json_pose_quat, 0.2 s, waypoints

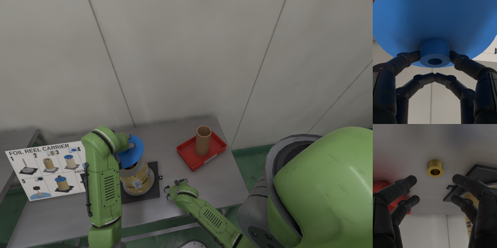R 405 -142 77, 53 -3 -85, 5 100 0, 53, tips 18 -35 146, 18 35 146, -18 35 146, -18 -35 146. L 575 14 365, 57 -11 -81, 19 98 0, 35, tips 19 25 146, 18 -26 146, -18 -5 140, -18 5 140. Base. Camera 102 -39 927, 58 -32 -75, -48 -88 0
{"right": {"position": [0.405, -0.142, 0.077], "rotation": [0.273, 0.024, 0.962, -0.006], "gripper": 0.053, "thumb": [0.018, -0.035, 0.146], "index": [0.018, 0.035, 0.146], "middle": [-0.018, 0.035, 0.146], "ring": [-0.018, -0.035, 0.146]}, "left": {"position": [0.575, 0.014, 0.365], "rotation": [0.304, 0.091, 0.948, -0.029], "gripper": 0.035, "thumb": [0.019, 0.025, 0.146], "index": [0.018, -0.026, 0.146], "middle": [-0.018, -0.005, 0.140], "ring": [-0.018, 0.005, 0.140]}, "base": [0.000, 0.000, 0.000]}

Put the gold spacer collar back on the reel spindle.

{"right": {"position": [0.413, -0.143, 0.064], "thumb": [0.018, -0.035, 0.147]}, "left": {"position": [0.575, 0.015, 0.357], "gripper": 0.020, "thumb": [0.019, -0.007, 0.132], "index": [0.017, 0.017, 0.123], "middle": [-0.018, 0.014, 0.128], "ring": [-0.018, -0.014, 0.129]}}
